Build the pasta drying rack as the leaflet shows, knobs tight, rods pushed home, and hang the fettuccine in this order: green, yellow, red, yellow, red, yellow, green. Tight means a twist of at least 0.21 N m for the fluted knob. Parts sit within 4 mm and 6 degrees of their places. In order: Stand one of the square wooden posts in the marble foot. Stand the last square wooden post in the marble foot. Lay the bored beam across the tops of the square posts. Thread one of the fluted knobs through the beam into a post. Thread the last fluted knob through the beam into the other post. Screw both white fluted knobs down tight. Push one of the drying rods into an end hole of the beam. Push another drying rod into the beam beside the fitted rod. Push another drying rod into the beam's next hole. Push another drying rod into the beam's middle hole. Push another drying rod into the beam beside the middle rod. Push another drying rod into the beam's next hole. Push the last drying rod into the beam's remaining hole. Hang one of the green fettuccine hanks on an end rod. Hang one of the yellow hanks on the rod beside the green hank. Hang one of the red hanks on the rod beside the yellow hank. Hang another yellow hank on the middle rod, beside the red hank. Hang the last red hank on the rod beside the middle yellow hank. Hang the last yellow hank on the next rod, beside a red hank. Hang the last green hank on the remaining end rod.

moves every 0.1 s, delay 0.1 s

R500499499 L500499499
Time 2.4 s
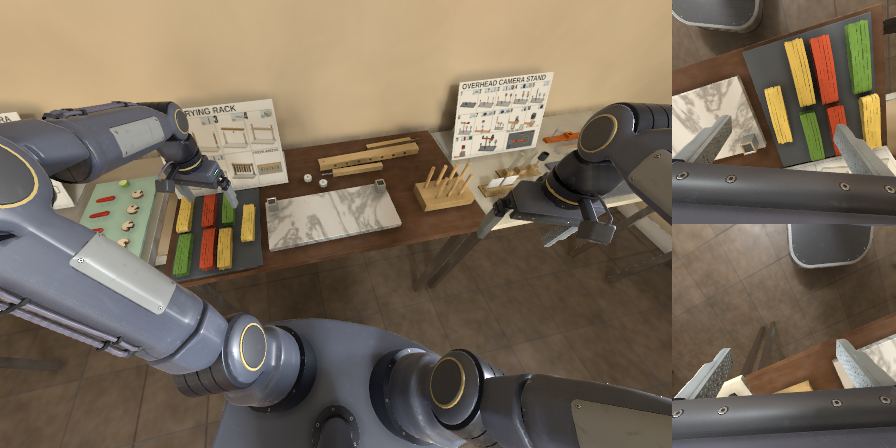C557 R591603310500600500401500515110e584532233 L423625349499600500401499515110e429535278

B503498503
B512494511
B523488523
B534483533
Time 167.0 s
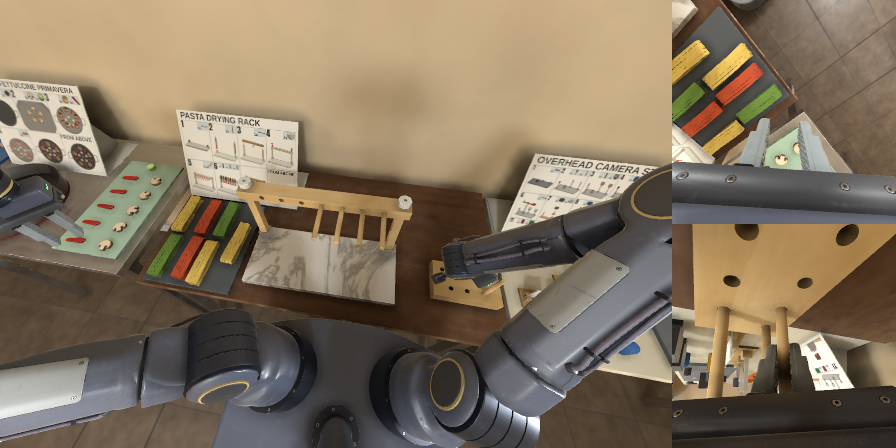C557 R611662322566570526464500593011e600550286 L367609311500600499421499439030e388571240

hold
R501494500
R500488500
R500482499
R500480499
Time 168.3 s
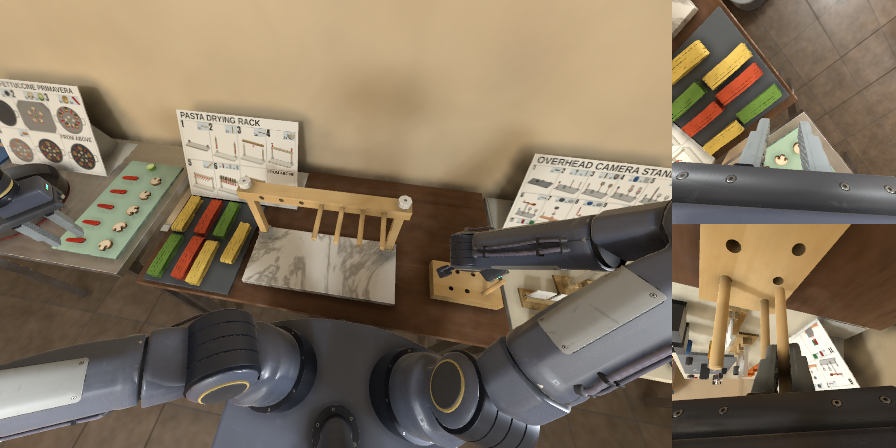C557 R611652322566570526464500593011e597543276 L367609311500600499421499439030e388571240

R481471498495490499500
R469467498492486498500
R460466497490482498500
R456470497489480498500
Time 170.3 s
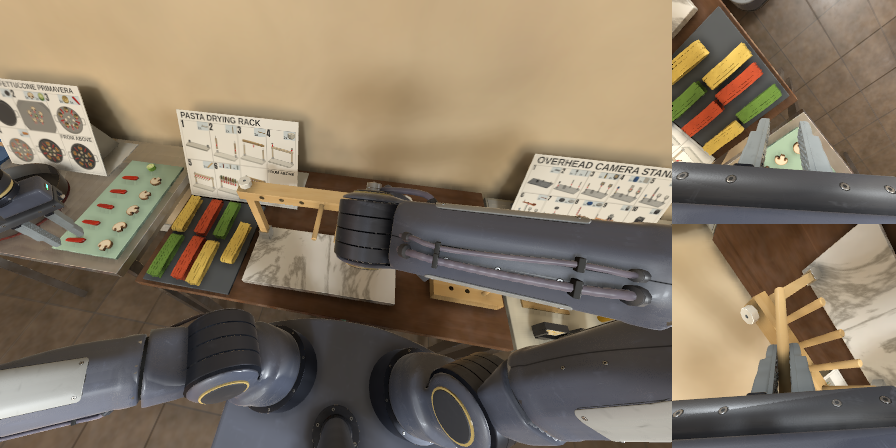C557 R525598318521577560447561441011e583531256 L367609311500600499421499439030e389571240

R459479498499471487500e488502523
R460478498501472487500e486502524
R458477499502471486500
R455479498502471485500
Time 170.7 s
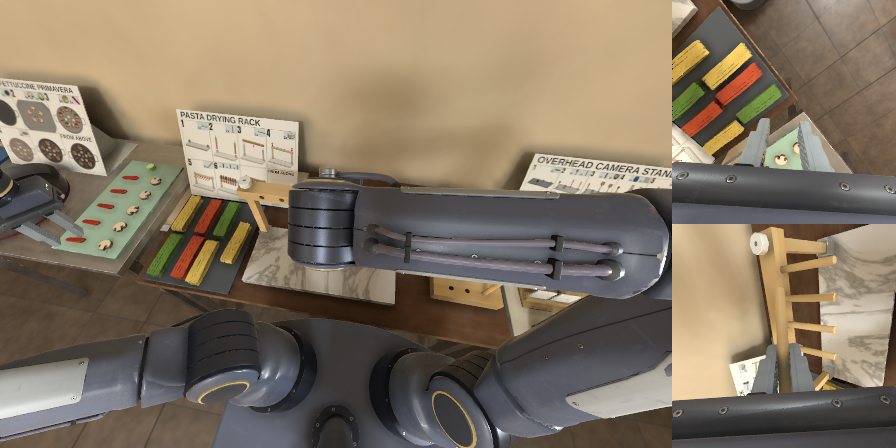C557 R509590318510576565485565426011e578532265 L367609311500600499421499439030e389570240

R455487497503473486500 L501500499
R455496497504474486500
R463511498504476487500
R471525499505478488500
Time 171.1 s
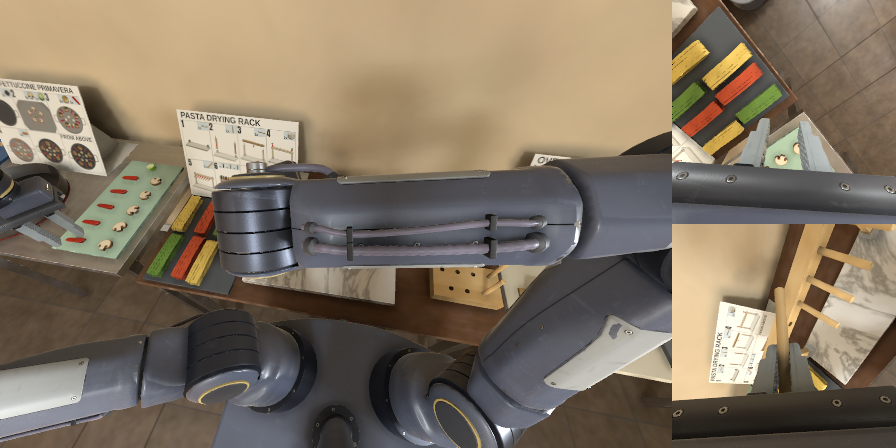C557 R487583316497572570535566433011e567533275 L367609311500600499421499439030e389571240

R482540499506477487500
R490551499506476486500e489509519
R497555501506478487500e490511520
R500555503506480488500e488512520
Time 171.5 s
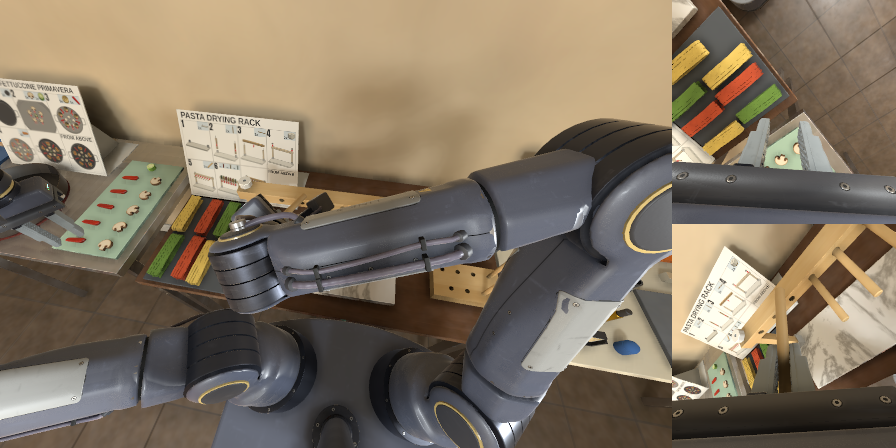C557 R478599316487567573567560457011e560536283 L367609311500600499421499439030e389571240

R501550509506483489500e487512521
R502543514505486491500e488513521
R503527516503491494500e495510516
R503512514502495497500e502507509
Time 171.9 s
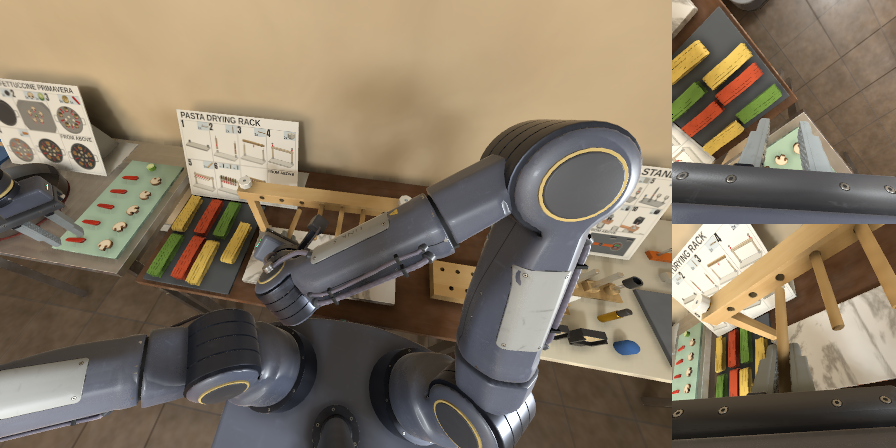C557 R478621320479564574585550481011e555541292 L367609311500600499421499439030e389570240

R503503508501497498500e503503504
R502500502
hold
hold
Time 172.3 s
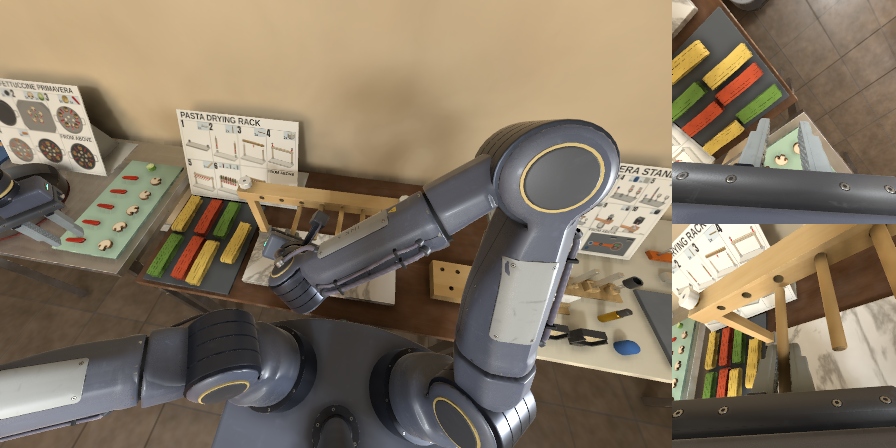C557 R478624324477563574587547487011e555543294 L367609311500600499421499439030e389570240

hold
R501499504
R502498508501501501500
R503499509
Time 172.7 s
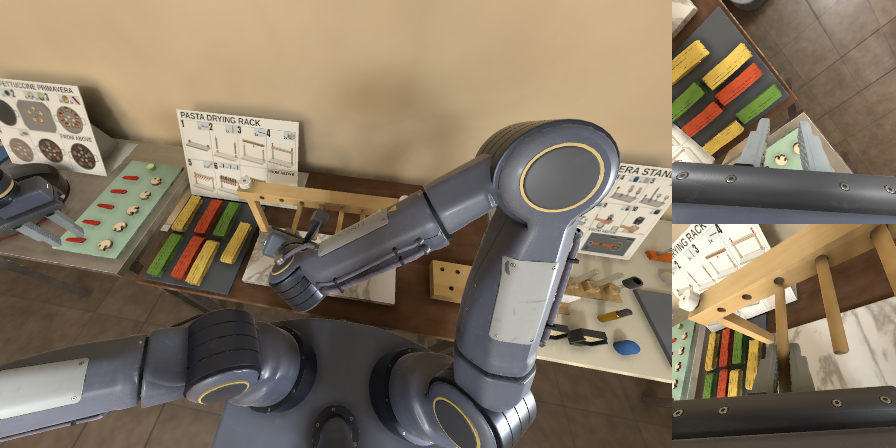C557 R478624326477563574587547487011e556543294 L367609311500600499421499439030e389571240

R503499508500500500500
R502499508
R502499507
hold
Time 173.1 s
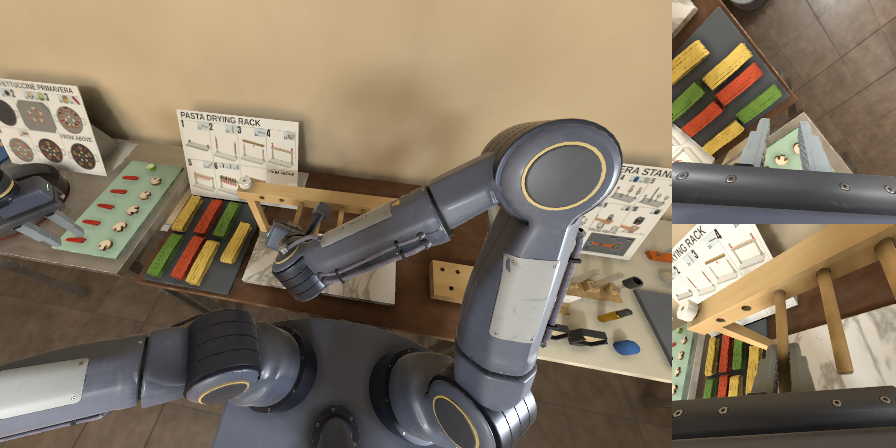C557 R479624330477563574587547486011e557544295 L367609311500600499421499439030e389571240

hold
hold
hold
R502499506
R503499512
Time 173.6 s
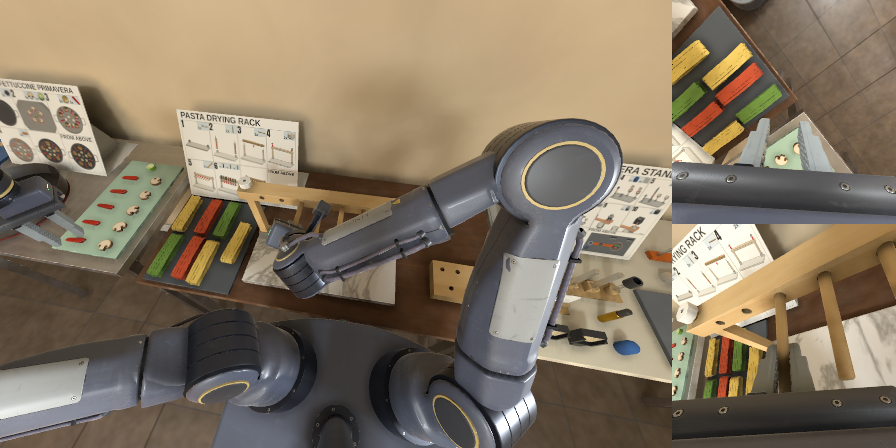C557 R479624331477563574587547487011e557544295 L367609311500600499421499439030e389571240

R503500513
R503500510
R503499507
R502499504500500500519
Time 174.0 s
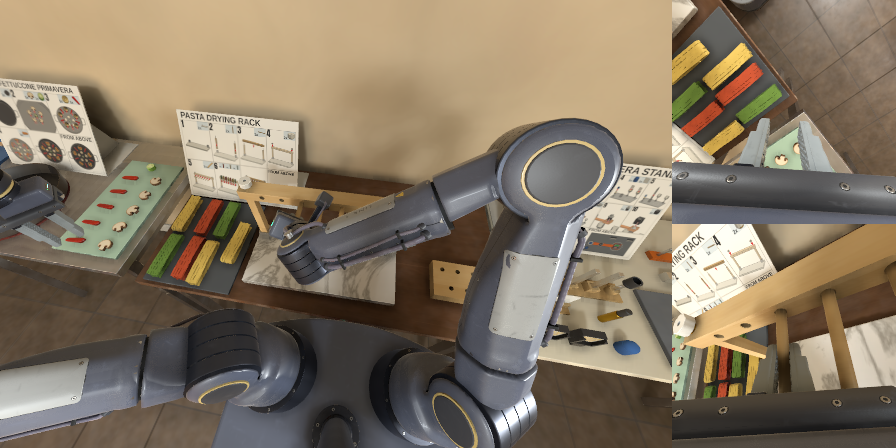C557 R480624336477563574587547487011e559545296 L367609311500600499421499439030e389571240

hold
hold
hold
hold
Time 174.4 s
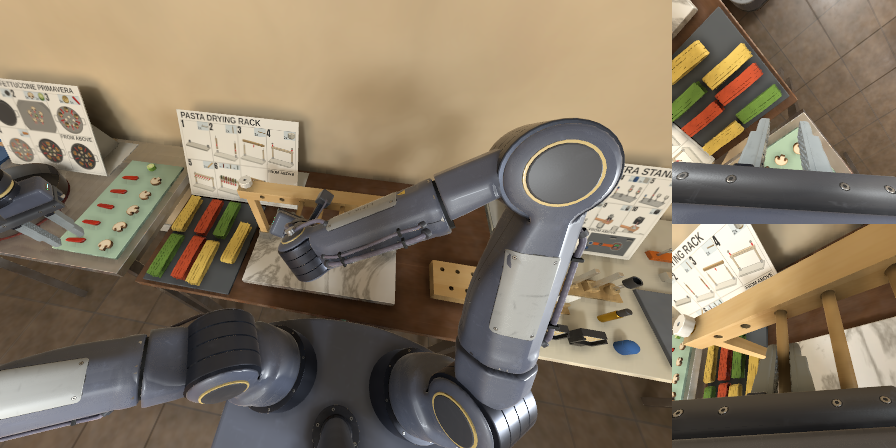C557 R480624337477563574587547486013e560545296 L367609311500600499421499439030e389571240

R501499500
R501499499
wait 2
R503493492
R505487484500500500505
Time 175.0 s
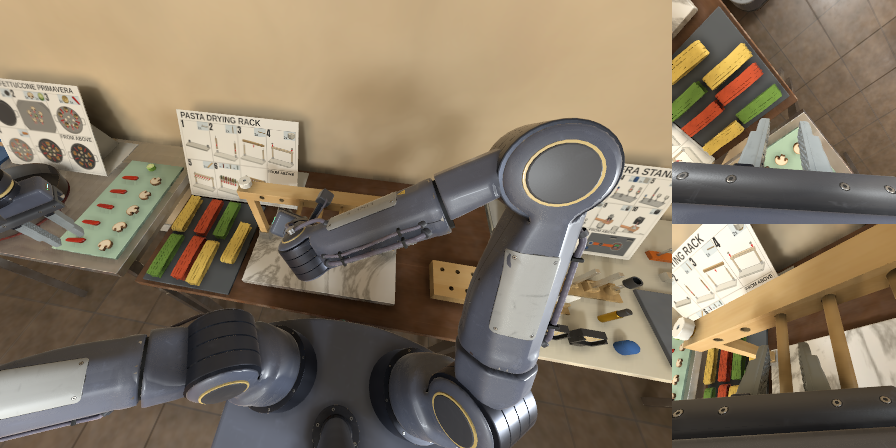C557 R480624337477563574587547486030e560545296 L367609311500600499421499439030e389571240

R507481476500501501500
R510477474499503502500
R522473477495510506500
R533469482492516511497e534486466
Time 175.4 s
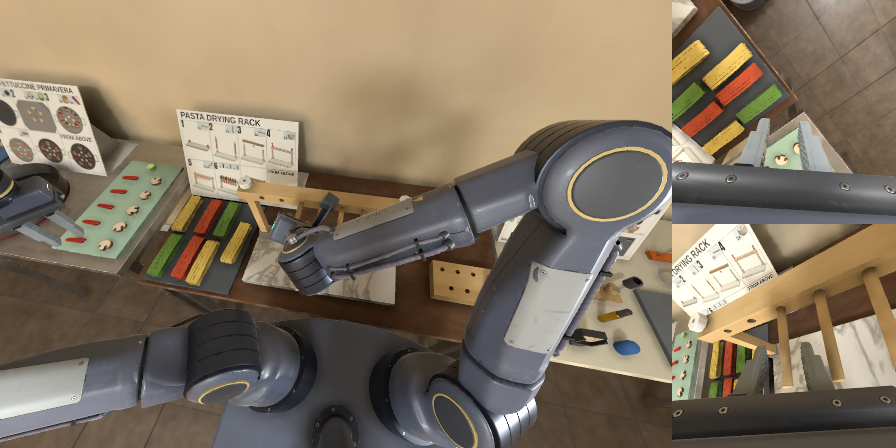C557 R483616328478563574586548485035e564540289 L367609311500600499421499439030e389571240

R542469488491522514500e538488461
R544472494490525515500
R542474498490526515500
R541476500491527515500
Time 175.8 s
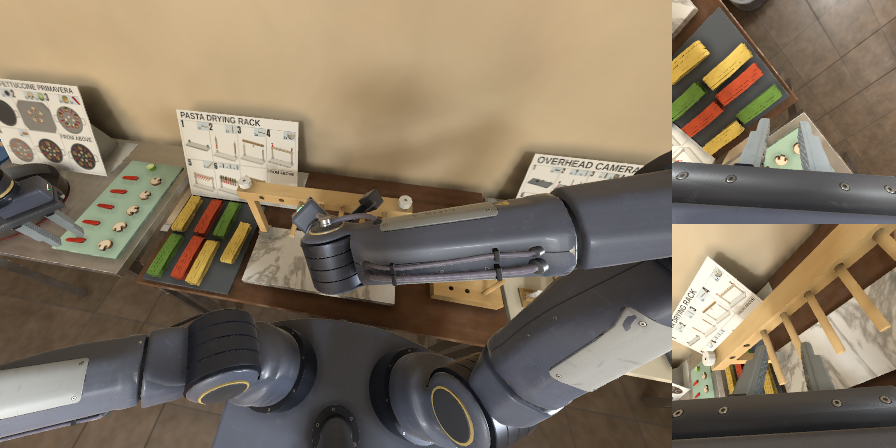C557 R499604323487569571567559455035e579534272 L367609311500600499421499439030e388571240

R539480500492528514500
R539482501492529514500
R538486501494529514500
R539490502495530513500
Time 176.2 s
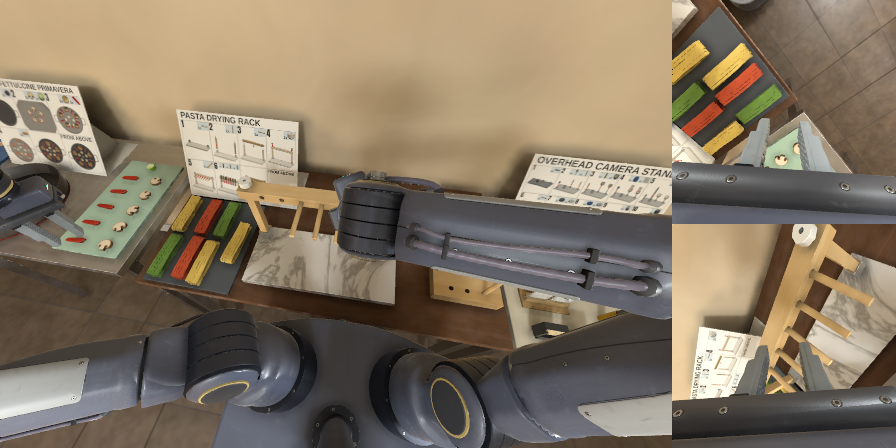C557 R515595323499576564528562427032e586532256 L367609311500600499421499439030e389571240

R537495501496530512500
R536499501497529511500
R536502500498530511500
R536505500498531510500
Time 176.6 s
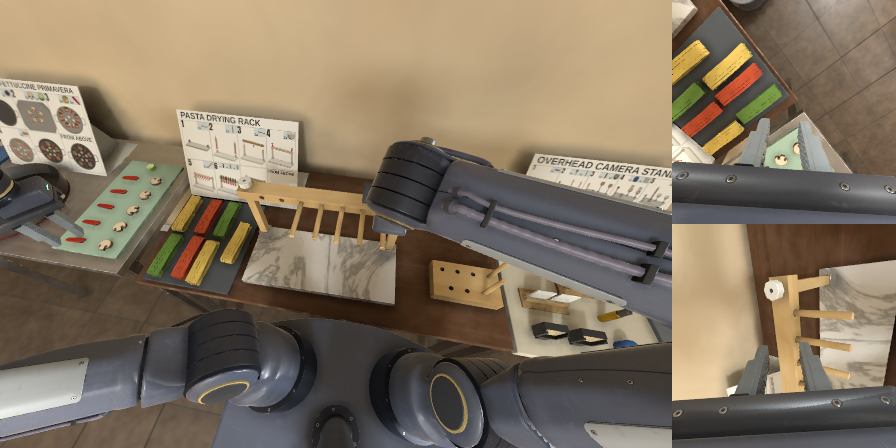C557 R531592324511581557482558421032e588532246 L367609311500600499421499439030e388571240

R535509500499531509500
R534512500501531509500
R533515499502531508500
R530516499502530507500
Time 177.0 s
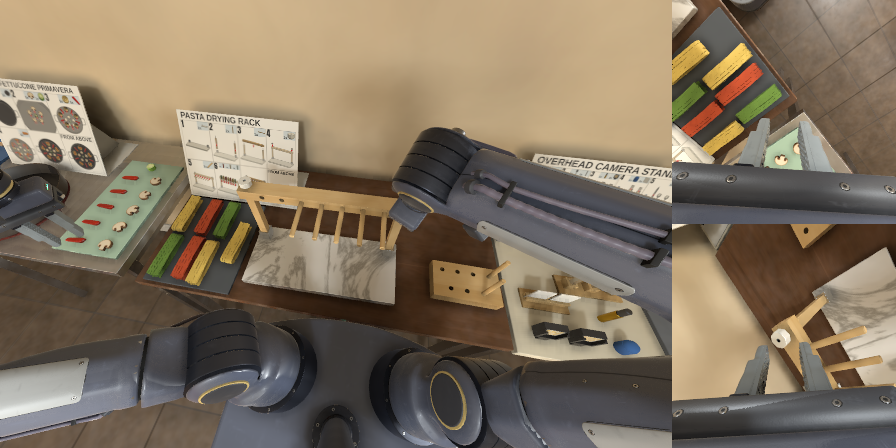C557 R546596325523585548439551439032e588532243 L367609311500600499421499439030e388571240

R528518499503531507500
R529519499504532506500
R528520499505531505500
R527521499506532504500
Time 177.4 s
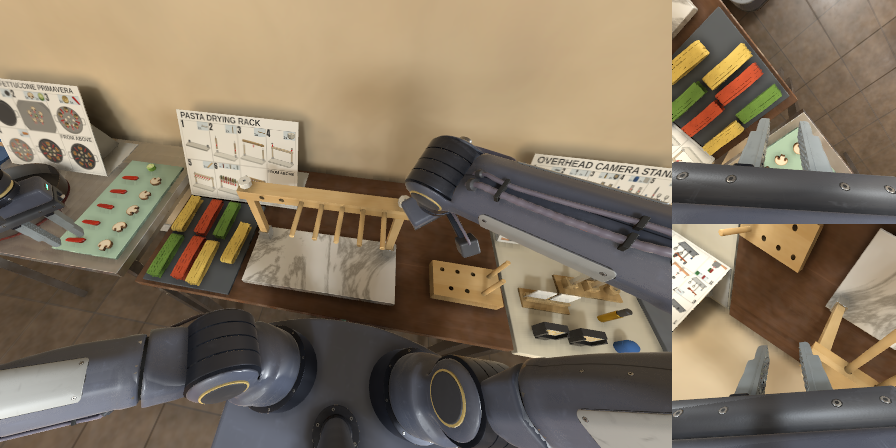C557 R558604325535586538414545476032e588532246 L367609311500600499421499439030e388571240

R526522499506531503500
R527522498507531503500
R527522497508531502500
R526522497509531501500
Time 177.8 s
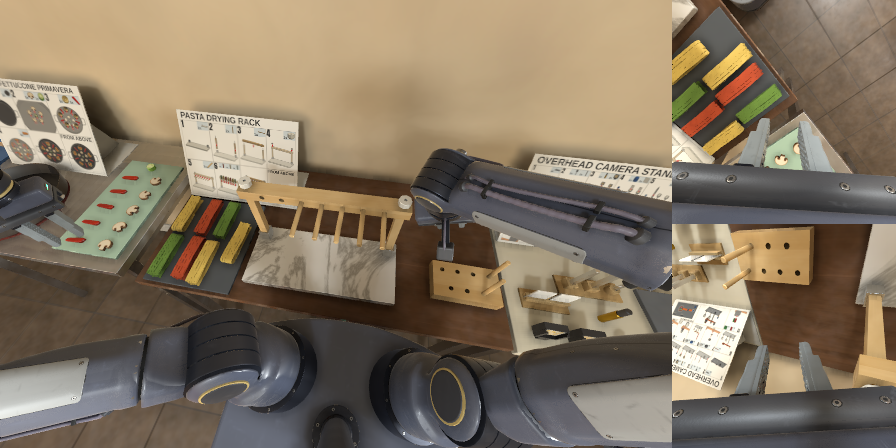C557 R570614325545585526411540523032e589533253 L367609311500600499421499439030e388571240

R527523497510531500500e505506522
R528523497510531499500
R529524497511530498500
R530526496512530497500
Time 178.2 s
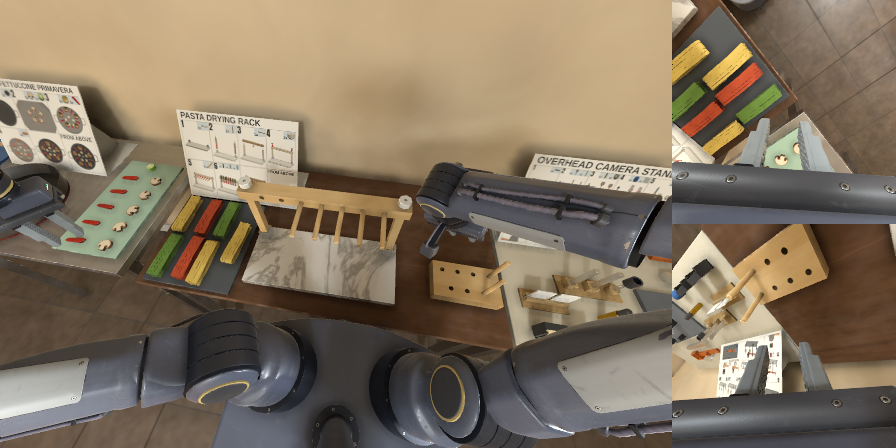C557 R580622324554583516428535561032e591535262 L367609311500600499421499439030e388571240

R530526495512529496500
R532528495513529495500
R534530495514529495500
R536532493514528494500
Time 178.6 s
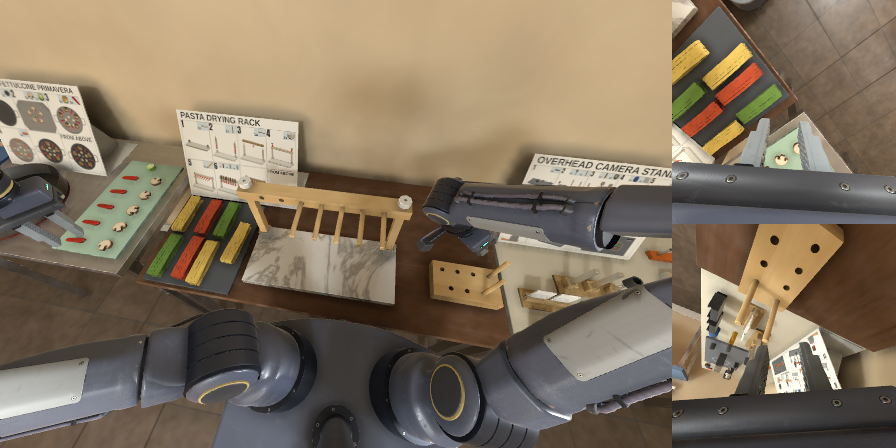C557 R595635322563577502470522593032e592539272 L367609311500600499421499439030e388571240

R536532492513524493500
R534531492511521494500
R526524494508515496500
R517515496505508497500
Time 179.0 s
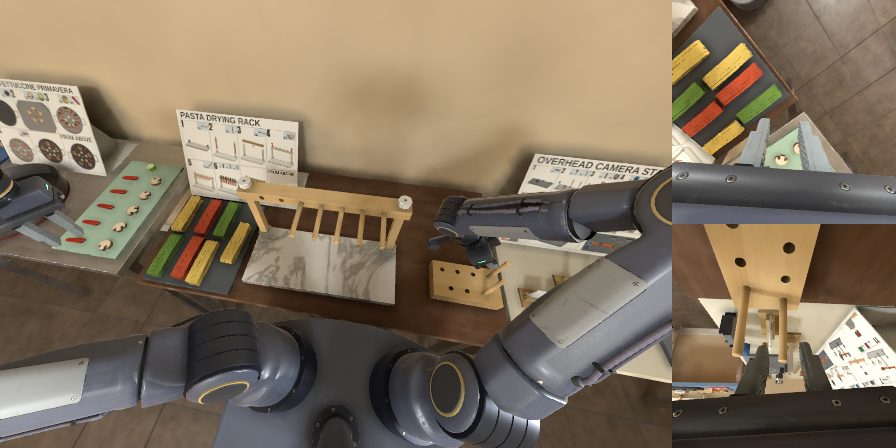C557 R610649320569572491508505600032e595546283 L367609311500600499421499439030e388571240

R508507497503503499500e506506504
R502502498501501500500e504503500
hold
hold
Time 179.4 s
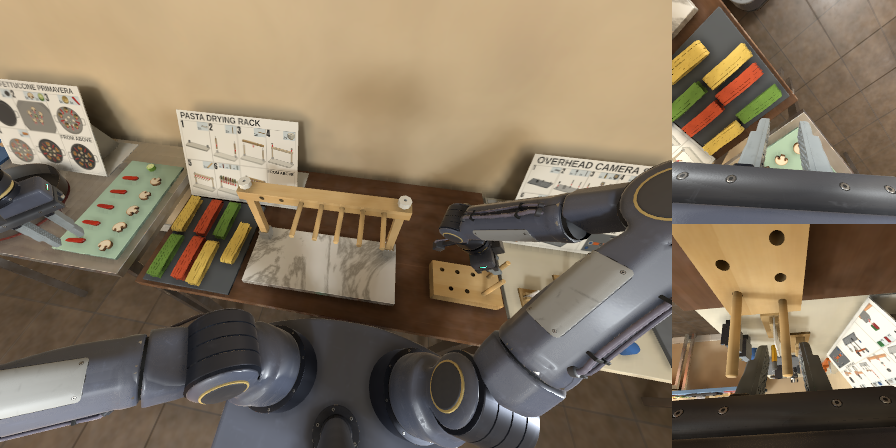C557 R614654319570570489516500599032e597549286 L367609311500600499421499439030e388571240

R506505499
R512512499500499500500
R517516498
R518517498
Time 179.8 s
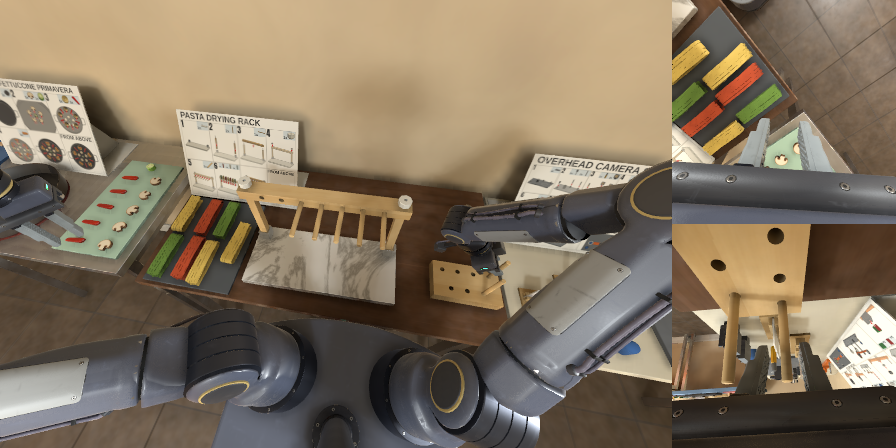C557 R617656319570570489515500599032e598550287 L367609311500600499421499439030e388571240

R515514497
R509509498
R505504498
hold
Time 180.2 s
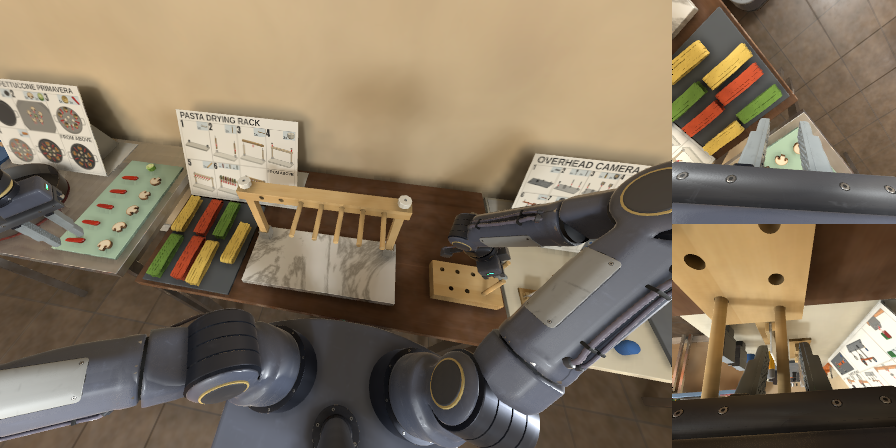C557 R623662318570570489515500599032e601553289 L367609311500600499421499439030e388571240

hold
R500499499500500500468
hold
hold
hold
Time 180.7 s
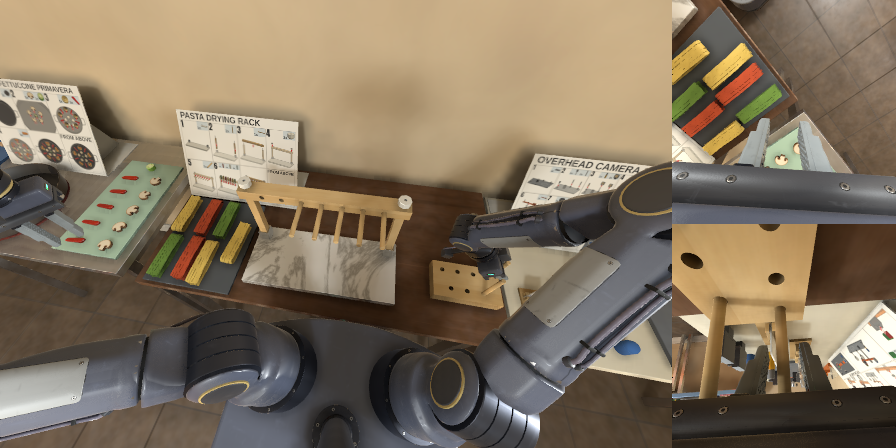C557 R623662318570570489515500599028e601553289 L367609311500600499421499439030e388571240

hold
hold
hold
R500494499
R500488499
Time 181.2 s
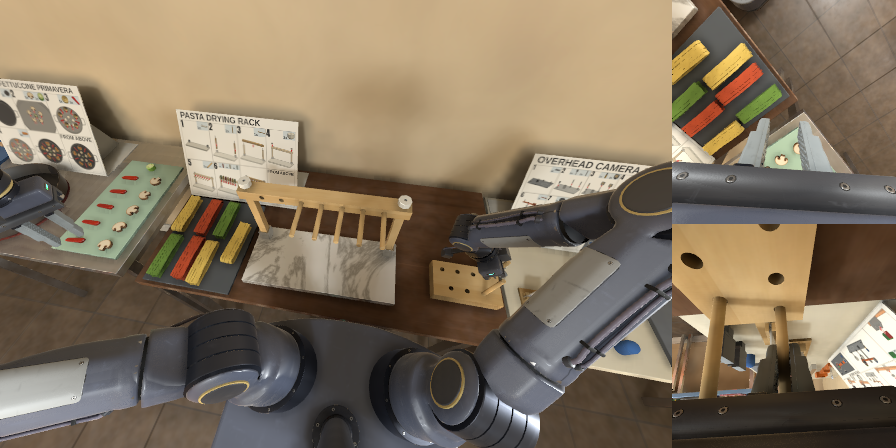C557 R623662318570570489515500599011e601553289 L367609311500600499421499439030e388571240

R500483499
R500480499
R501483499
R501488499
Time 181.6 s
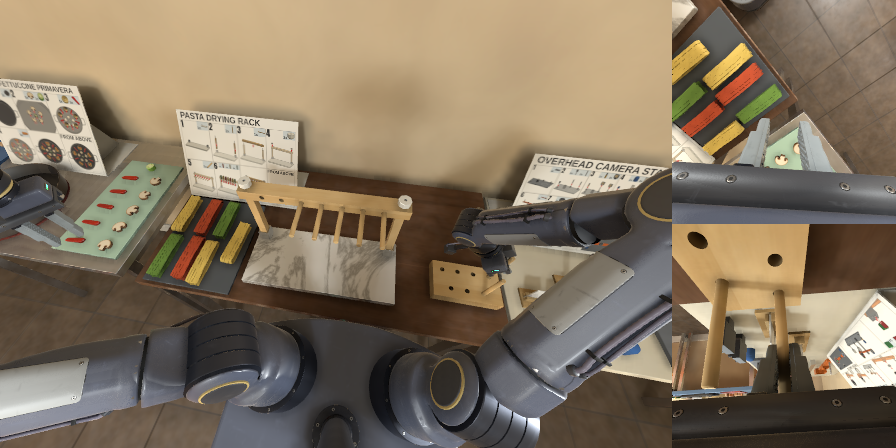C557 R623655318570570490515500599011e600549284 L367609311500600499421499439030e388571240

R501493499
hold
hold
hold
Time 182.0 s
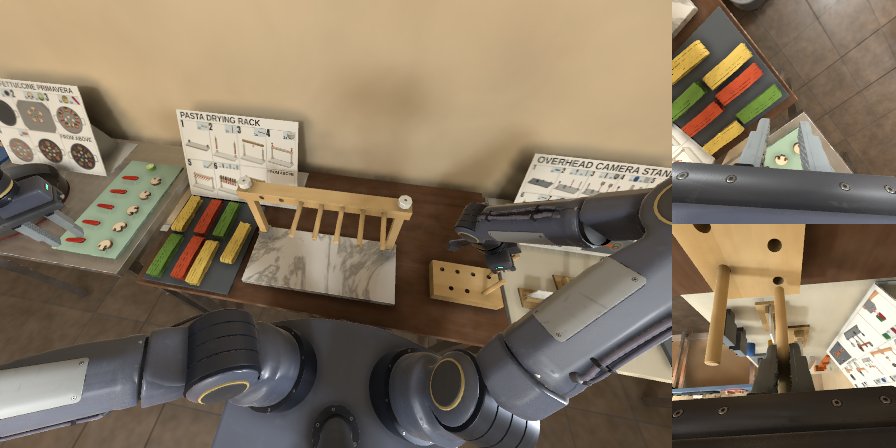C557 R623652318570570489515500599011e599547282 L367609311500600499421499439030e388571240

R497491499499497501500
R491481499498494502500
R478472499495490503500
R466468499492486504500
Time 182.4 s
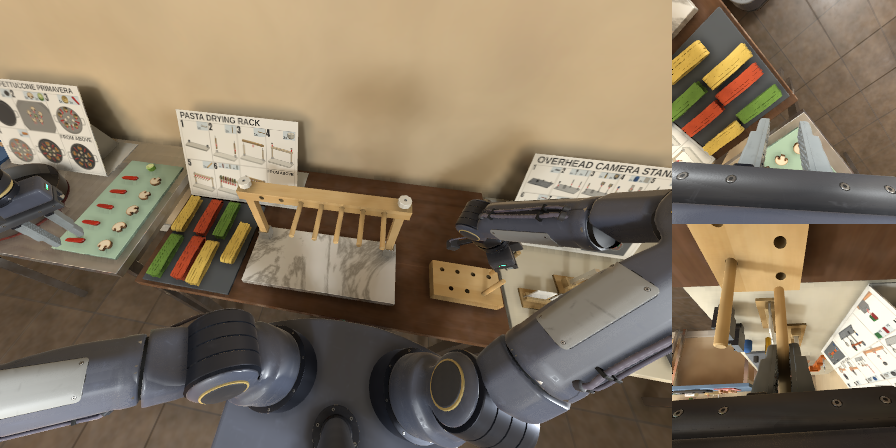C557 R620647318570571492509503600011e598544278 L367609311500600499421499439030e388571240

R457469498490482505500
R452472499489479506500
R450474499488476506500
R451476499488475506500
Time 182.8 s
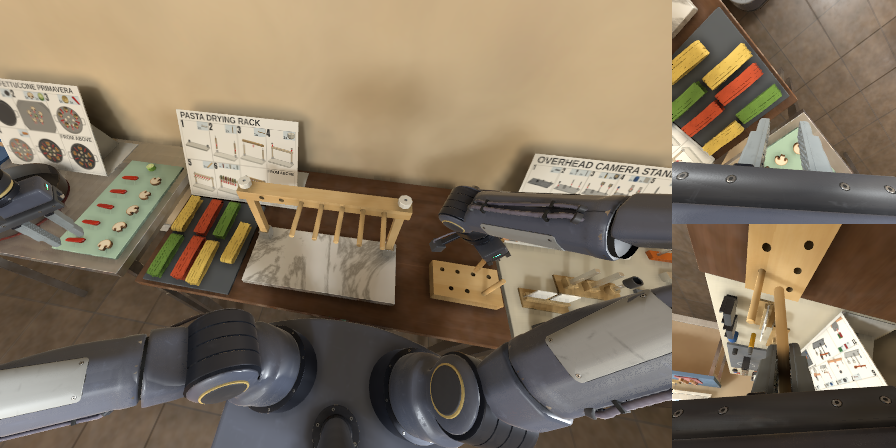C557 R601634318565576501479517596011e592538268 L367609311500600499421499439030e388571240

R450477499488472505500
R449478500488471504500
R451479500488470503500e497498495
R453480500488470503500
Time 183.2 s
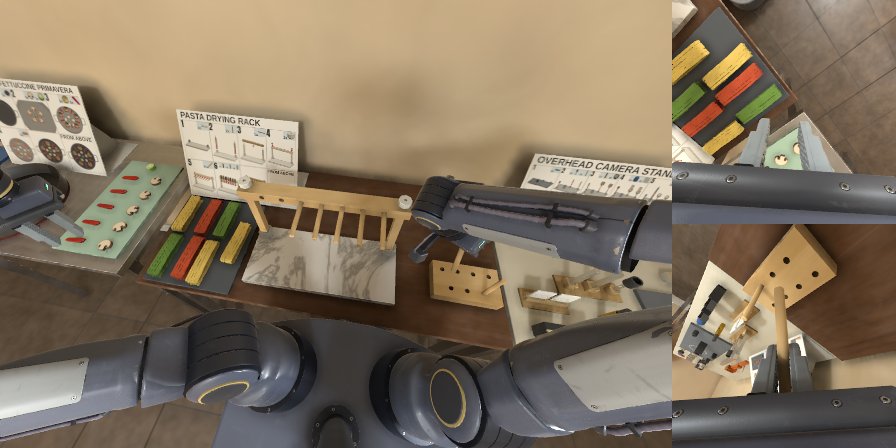C557 R578624318558581513441530575011e589534261 L367609311500600499421499439030e388571240

R454480500489469502500
R455479501490469501500
R456480500491468499500
R457481500492468499500
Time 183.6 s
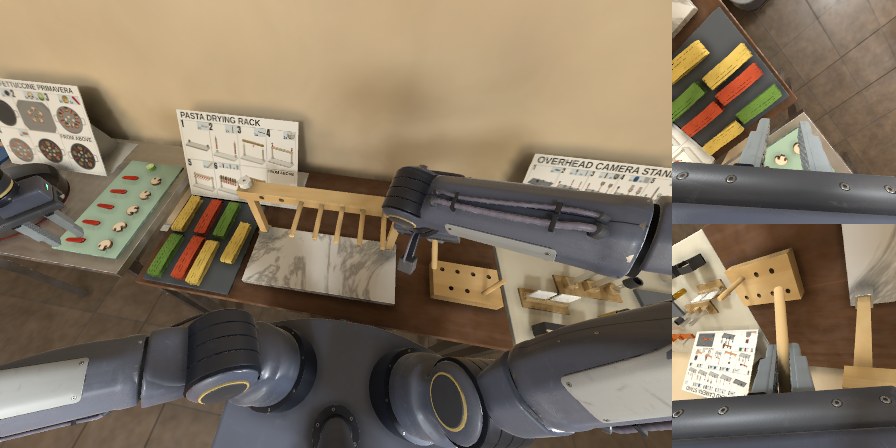C557 R561616318549584523417537541011e587534260 L367609311500600499421499439030e388571240

R459482500492469498500
R460481501493469497500
R460481501494468496500
R460482500495468495500
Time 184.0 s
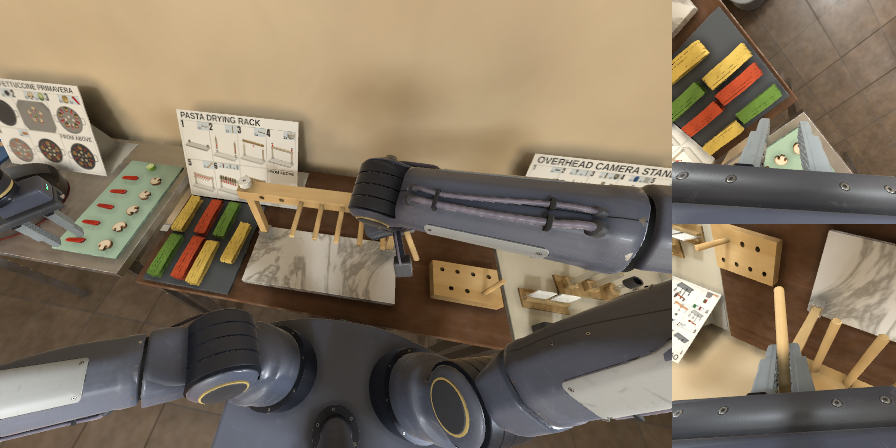C557 R540607318537586535411544487011e585533263 L367609311500600499421499439030e389571240

R460482500496468494500
R460482500497468494500e491503518
R459481500498468493500e489503520
R459481500499469492500e486503520
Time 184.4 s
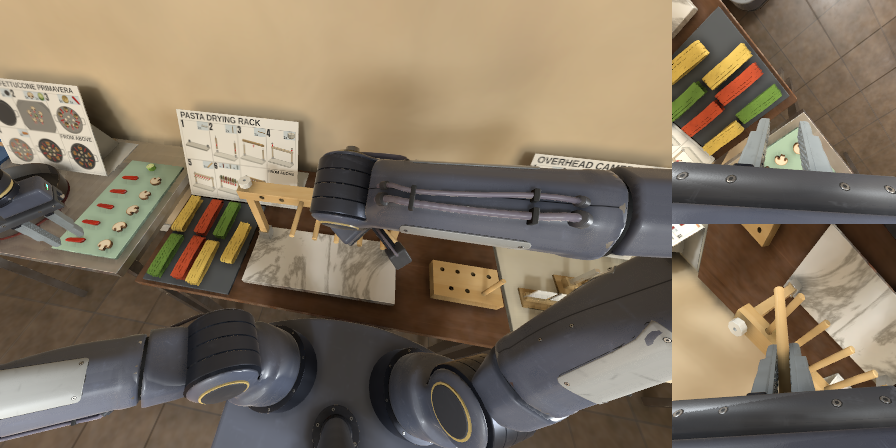C557 R522599318526586545432549446011e581534269 L367609311500600499421499439030e389570240

R458480500500468491500e483503520
R458480499501468490500
R458480499502469490500
R456480499502470489500
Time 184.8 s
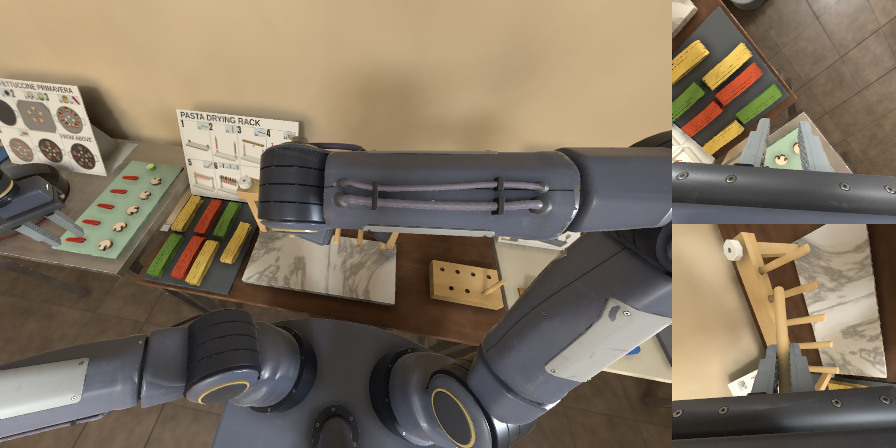C557 R503591318514583555472556422011e574535278 L367609311500600499421499439030e389570240

R455480499503470489500
R454482499505470488500
R454489499506472488500e468508516
R454498499506474488500
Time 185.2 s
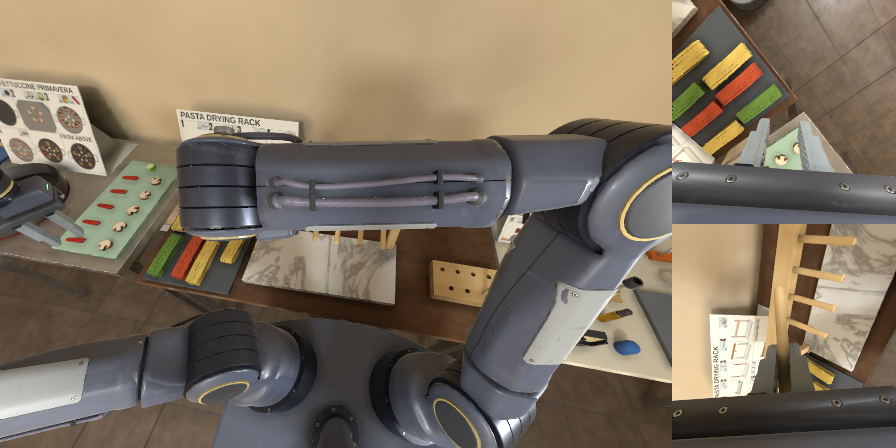C557 R483583318502578562518561423011e562537284 L367609311500600499421499439030e389570240

R460512500506475488500
R469526499507476489500
R480540499507476488500
R489550500508476487500e492512516
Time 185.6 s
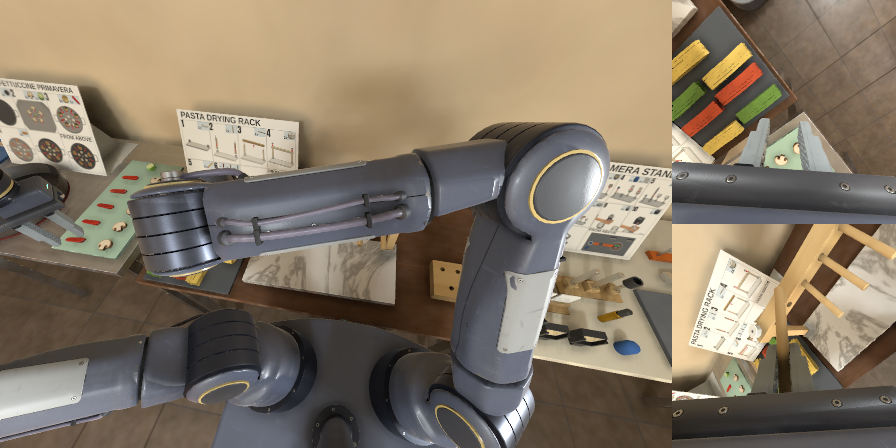C557 R468588318493573568551561439011e549541290 L367609311500600499421499439030e389570240

R496555502508478487500e493513517
R500554505508480488500e493513516
R501549510507483490500e493514516
R503542514506486492500e494515516
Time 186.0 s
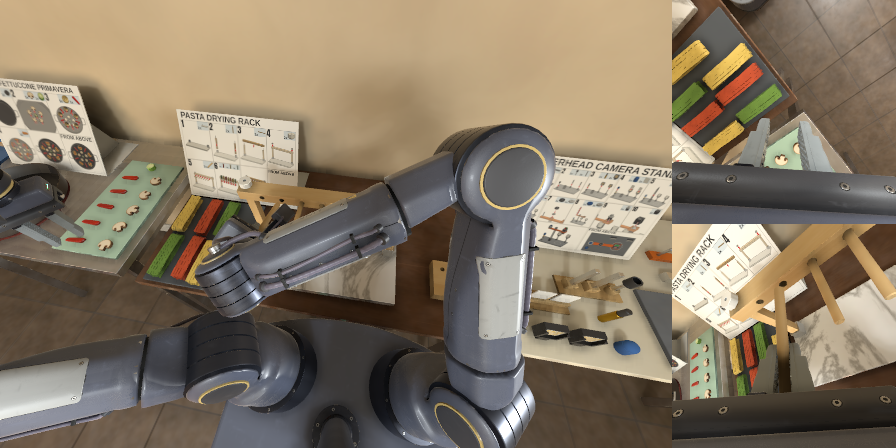C557 R464611319483567573578554468011e546546297 L367609311500600499421499439030e389570240

R504527516504491494500
R503512514503495497500
R502504509501498498500
hold
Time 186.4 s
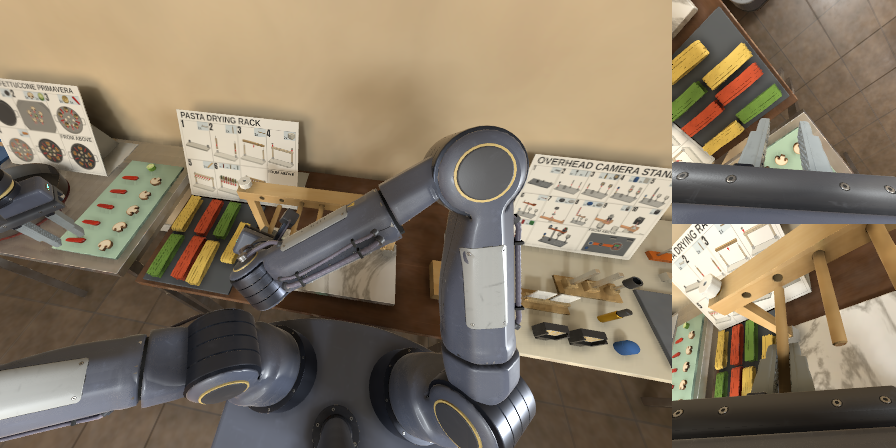C557 R465624326478563574587548485011e545551302 L367609311500600499421499439030e389571239

R501499499500500500500
hold
hold
hold
R503498503
